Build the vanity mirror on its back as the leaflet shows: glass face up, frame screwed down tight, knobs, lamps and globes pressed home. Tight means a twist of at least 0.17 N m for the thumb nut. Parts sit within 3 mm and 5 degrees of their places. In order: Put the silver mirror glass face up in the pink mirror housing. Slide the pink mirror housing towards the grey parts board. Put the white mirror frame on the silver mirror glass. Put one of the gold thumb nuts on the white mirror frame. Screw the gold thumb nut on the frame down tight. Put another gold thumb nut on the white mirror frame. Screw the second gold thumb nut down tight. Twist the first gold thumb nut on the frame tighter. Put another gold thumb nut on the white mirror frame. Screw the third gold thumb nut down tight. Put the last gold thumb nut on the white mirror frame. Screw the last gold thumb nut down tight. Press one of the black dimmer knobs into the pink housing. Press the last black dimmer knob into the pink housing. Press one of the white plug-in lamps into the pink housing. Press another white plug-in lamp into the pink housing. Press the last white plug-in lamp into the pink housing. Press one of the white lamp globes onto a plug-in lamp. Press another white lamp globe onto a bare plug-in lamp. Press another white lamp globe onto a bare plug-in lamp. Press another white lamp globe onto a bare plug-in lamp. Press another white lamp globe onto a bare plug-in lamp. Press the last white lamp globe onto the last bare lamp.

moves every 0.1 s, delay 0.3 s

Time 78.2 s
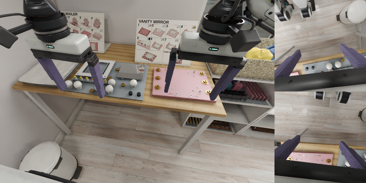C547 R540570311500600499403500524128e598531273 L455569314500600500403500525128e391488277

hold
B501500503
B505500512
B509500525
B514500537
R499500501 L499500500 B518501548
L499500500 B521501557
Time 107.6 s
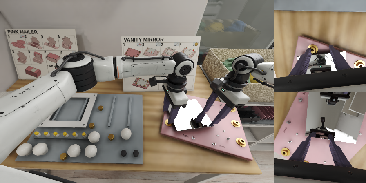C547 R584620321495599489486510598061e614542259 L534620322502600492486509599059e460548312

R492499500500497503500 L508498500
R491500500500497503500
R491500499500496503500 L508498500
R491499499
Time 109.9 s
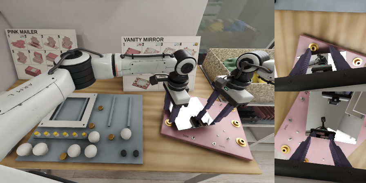C547 R585617321495600492483507598061e616541257 L535616322502600495486506599059e460546312

hold
B502500495
B509500481
R491499498500498504500 B517499464
R492500499 L509498501 B521499455
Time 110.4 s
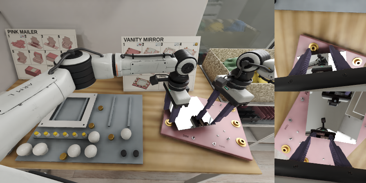C547 R585617321495600492483507598061e616541257 L535616321502600495486506599059e460546313

B519499459
B512500474
hold
R489498499
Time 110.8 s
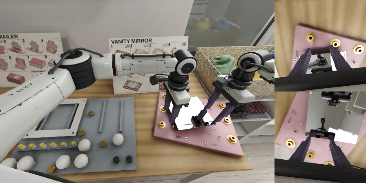C547 R584617321494600493483506598061e617541255 L535616321502600495486506599059e461546313

hold
hold
hold
L507497501
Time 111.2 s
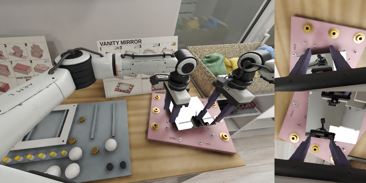C547 R585617321494600493483506598061e616541257 L535616321502600495485506599059e460546312

hold
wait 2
R490499498 L507497501501501497500
R490498497500498503500 L507497502
R490498497500499503500 L508497503501502497500
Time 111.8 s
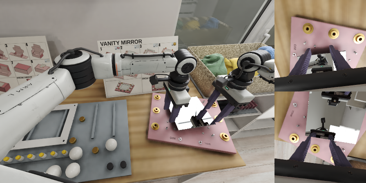C547 R584617321494600493483506598061e616541257 L535616321502600495486506599059e460546312

R490498497500500503500 L508497503501502497500
R490499497 L508498502501502496500
R490499497499499503500 L507498502501502496500
R489499498499499503500 L507497502500502497500
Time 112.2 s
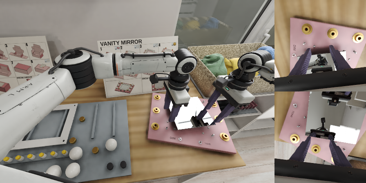C547 R584617320494600493485506599061e617541256 L535616322502600495488505599059e460546312

R490499498500499504500 L507497502500502497500
R490499497500500504500 L508497502501502497500
R490498498500500503500 L508498502501502497500
R490498498500499503500 L507498502501502496500
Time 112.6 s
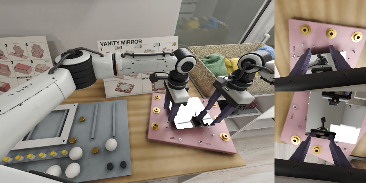C547 R584617320494600493488507599061e617541256 L535616323502600494491506599059e460546312

R490498498500499503500 L507498501501502496500
R490498498500499503500 L507497501500502497500
R491499498500499503500 L508497502500502497500
R491499498500500503500 L508498502501502497500
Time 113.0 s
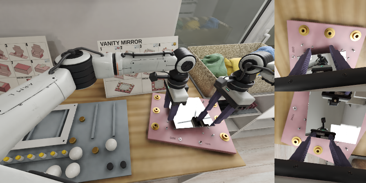C547 R584617319494600493492506599061e618541255 L534616324502600495495505600059e460546312

R490498498500500503500 L507498502501502497500
R490498498500499503500 L507498502501502496500
R490498498500499503500 L507498501500502496500
R490498498500500503500 L507498501500502497500
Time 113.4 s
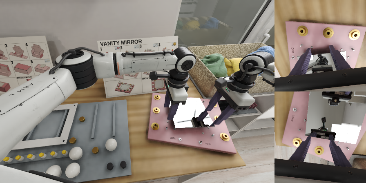C547 R584617318494600493495506600061e618541254 L535616325501600495498505600059e461546312

hold
L508497501501501497500
hold
hold
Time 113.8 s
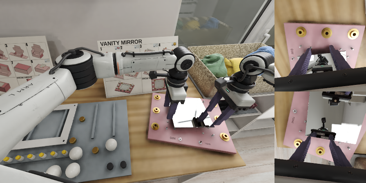C547 R583617317493600493499507600061e618541254 L534616326502600494501506600059e461546312

L507498499
hold
R491499499501498504500
L507498500500501497500
R491499499500499503500
L507498500500501497500
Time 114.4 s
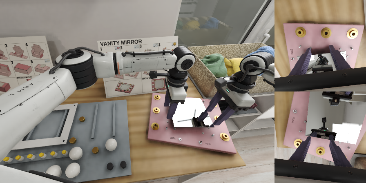C547 R583617317493600494499506600061e619541253 L535616326502600495502505600059e461546312

R490499499500499503500 L507499501500502497500
R490499498500500503500 L507499501500502497500
R490499498501500503500 L507499501500502497500
R490499499501500503500 L508498501500502497500
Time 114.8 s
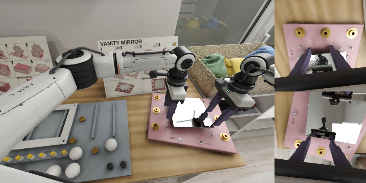C547 R583617317493600493501507600061e619541253 L534616326501600494504506600059e461546312

R490498499500500503500 L508498501500502497500
R490498499500499503500 L508498501501502496500
R490499499500499503500 L508498500501502496500
R490499498501500503500 L508498500500502497500
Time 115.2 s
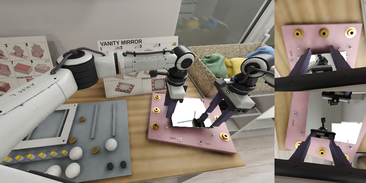C547 R583617316493600494505506600061e619541253 L534616327501600494507506600059e462546312

R490499498501500503500 L508499500500503497500
R490499499500499503500 L508499500
R490498499500499503500 L507498500500502497500
R490498499500500503500 L508498501500503497500
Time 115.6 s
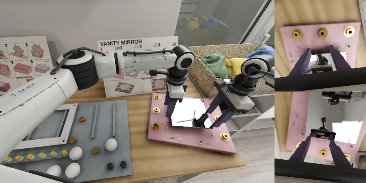C547 R582617315493600495508506599061e620541252 L534616328501600494511505599059e462546312

R491499499501500503500
R491499499501500503500 L508499500500502497500
R491499499 L508499500500503497500
R490499499500500503500
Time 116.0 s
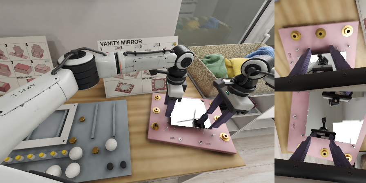C547 R582617315492600495512506599061e620541251 L535616329501600494514505599059e462546312

R490499499501500503500 L507498499500502497500
R491498499501499503500 L507498500500502497500
hold
L508499499500501497500
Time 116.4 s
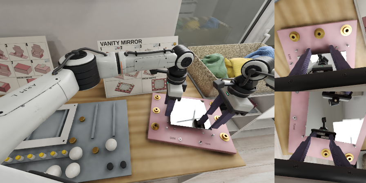C547 R582618314492600495515506599061e620541251 L535617330500600494517505598059e463546311

hold
hold
hold
R491499501501498503500
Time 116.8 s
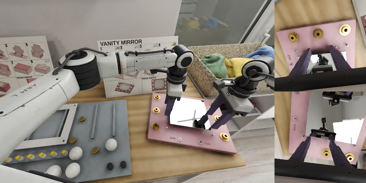C547 R582618314492600495515506599061e621541251 L535617331500600494519505598059e463546311

R491500501 L507499497
R491501501501498502500 L507500497
R492501501 L507501498
R492501501501497502500 L507501498499500497500
R492501501502497502500 L507501497
R492501501 L507501497
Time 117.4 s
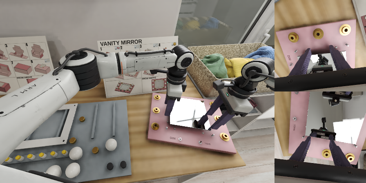C547 R581618314493600495516506599061e620542251 L535617330500600495519505598059e463546311

R492501501501498502500 L507501498
R491501501501498501500 L507501498
R491501501 L507501498
R492500501502497502500 L507501498
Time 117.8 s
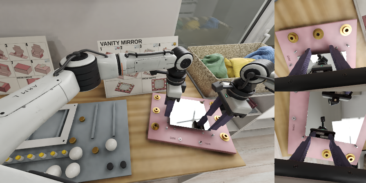C547 R582620314493600496516505599061e621542251 L535619330501600494519506598059e463547311

R492501502502497502500 L507501497
R492501501 L507501497
R491501501501497502500 L507501497499500498500
R492501501 L507501497
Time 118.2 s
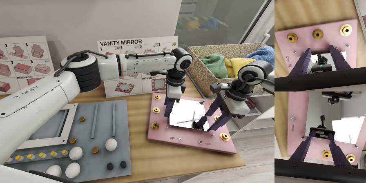C547 R582621314495600497516504599061e620542251 L535620331501600494519506598059e463548311

R492501501502498501500
L507500498
R492500502
hold
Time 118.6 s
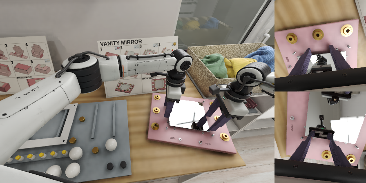C547 R581622314496600497516503599061e620543251 L535621330500600494519506598059e464548311

R492499501 L507499497
hold
hold
hold
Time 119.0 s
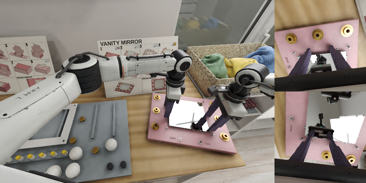C547 R581622314497600498516502599061e620543251 L535621331500600494519506598059e464548311

hold
R492499501 L507499498
R492500501 L507500498
R492501501
L508500497
R492500501 L508500498
R492500501 L508500498
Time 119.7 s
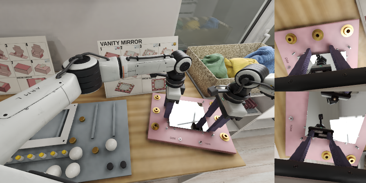C547 R581623314497600498516502599061e620543251 L535622331500600494519506598059e464549311

R493500501 L507499498
R494499501 L506498498
R494499501500497502500
R495499501 L505499498500500498500
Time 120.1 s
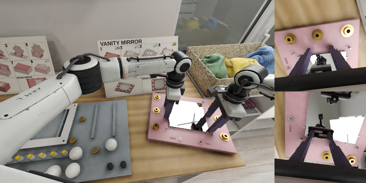C547 R582623314497600498516502599061e620543251 L535623331500600494519506598059e464549310

R496499501 L504499499
L504498499500500499500
R497499501501499501500 L503498499
R498499500 L502499499
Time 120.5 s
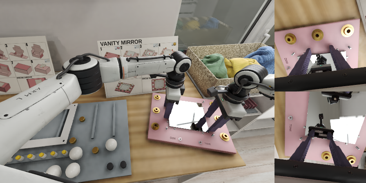C547 R582623314497600498515502599060e620543251 L535623331500600494519506598059e464549311

R499499500 L501499500
R499499500500499500500
R500499500500499500500 L500499500500500500500
R501499500 L499499500
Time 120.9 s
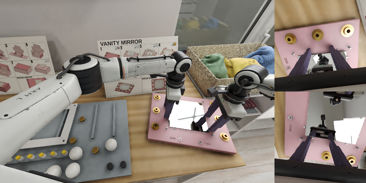C547 R582623314497600498515502599061e620543251 L535622331500600494519506598059e464549311

R502499500 L498500501
L497500501
R502500500 L498500501
hold
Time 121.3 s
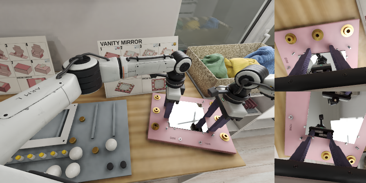C547 R582623314497600498514502599061e620543251 L535622331500600494519506598059e464549311

L499500500
hold
hold
hold
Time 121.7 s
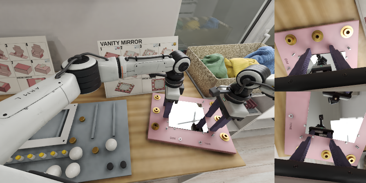C547 R583623314497600499514502599061e621543250 L534622331500600494519506598059e463549311

R500497500 L500497500
R500494500 L500494500
R501492500 L499492500
R503491501 L497491501
R509493504500501499500 L492493501501500500500e491493504
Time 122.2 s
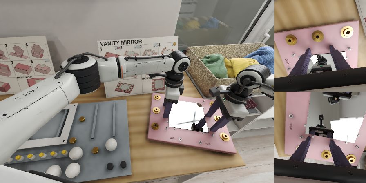C547 R583622314497600498514502599061e621543250 L534621331500600494519506598059e463548311

R516496507 L486497501502500500500
R520498509501502499500 L483500502503499500500
R520499509501502499500 L483500503
R518502508501501499500 L485502502502500501500
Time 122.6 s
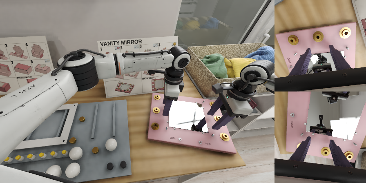C547 R585619315498600499514502599061e621542250 L532618331500600495519505598059e461547312

R514504506501501499500 L487505502
R508507503500501499500 L492507501
R502508501 L497507501500500500500
R500507500 L500507500
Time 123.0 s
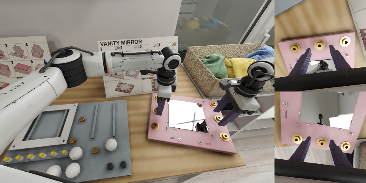C547 R594619319499600500517500599061e621542249 L524619332500600499518501598059e451547314

R500505500 L500505500
L500503500
L500501500
hold
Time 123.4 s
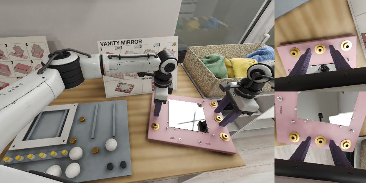C547 R595622319499600499517501599061e621543250 L523621333500600499518501598059e451548314

hold
R500500500500500500494 L500500500500500500494
hold
hold
R500500500500500500494
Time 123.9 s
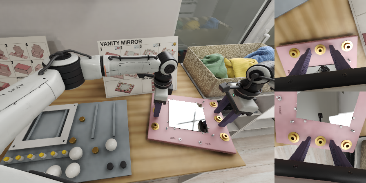C547 R595623319500600500517500599061e621543250 L523622333500600499518501598059e451548314

L500500500500500500494
R500500500500500500494
L500500500500500500494
R500500500500500500494
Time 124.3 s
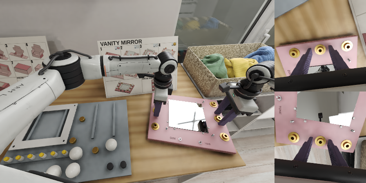C547 R595623319500600500517500599049e621543250 L523622333500600499518501598047e451548314

L500500500500500500494
R500500500500500500494
L500500500500500500494
R500500500500500500494
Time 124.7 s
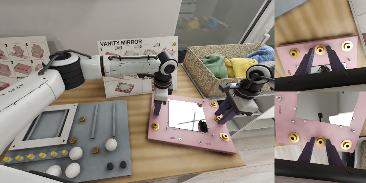C547 R595623319500600500517500599037e621543250 L523622333500600499518501598035e451548314

L500499500500500500494
R500500500500500500494
L500500500500500500494
hold
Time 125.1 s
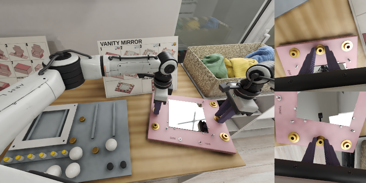C547 R595623319500600500517500599025e621543250 L523622333500600499518501598023e451548314

hold
R500500500500500500494
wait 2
R498500500500499500500 L498500499500499500500
R497500501500498500500 L496500497500498500500
R495500502500497500500 L493500494500497501500
R492500502500496501500 L491500491500496501500
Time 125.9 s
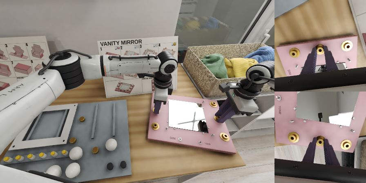C547 R595623319500600500517500599023e621543250 L523622333500600499518501598023e451548314

R491500503500496501500 L490500491500496501500
R491500504500496500500 L489500492499496501500
R490500504501496500500 L489500491499496501500
R489500504501496501500 L488501490500496501500
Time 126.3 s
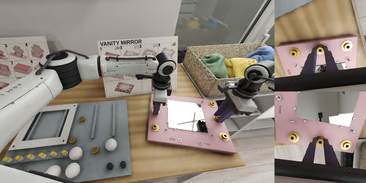C547 R594623319500600500513500599023e620543251 L521622331500600500514500599023e448548315

R486500505501496502500 L486501487498497502500e492497501
R484499506501495502500 L484502483496497503500
R482499507502495502500 L485502481496497503500
R483499508500495502500 L486503481495497502504
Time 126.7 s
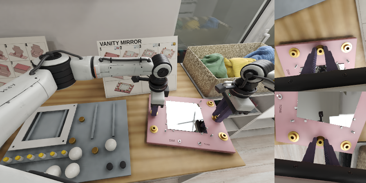C547 R592623320501600498508501600023e618543253 L518622329502600503507497600023e442548315

R481499509502495503500 L492501487497497501504
R491500505501496501494 L493501492499496501500
R493500502500496500500 L494500491500496500500
R493499501500496500500 L494499492500496500504
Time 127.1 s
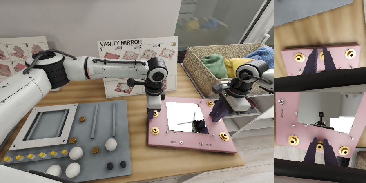C547 R587623321500600499501501600017e618543255 L514622324500600500502500600017e439549315

R493499502500496500497 L494500493500496500504
R492500503500496500500 L493500492500496500504
R491500503500496500497 L492500492500496500504
R492500502500496500500 L492500493499496500504
